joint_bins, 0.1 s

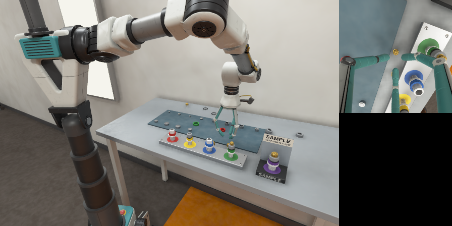R joints 62 118 -103 95 -77 53 6, 141 -658 75, -1 1 -100, -82 58 2, 30, tips 0 -21 200, 18 11 200, -18 11 200. Torso joints 504. Base. Camera -648 -550 561, 89 18 -42, 16 -98 -8

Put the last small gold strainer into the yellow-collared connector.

128 127 126 127 129 126 127 44 128 128 128 128 128 128 128 128 128 128 128 128 128
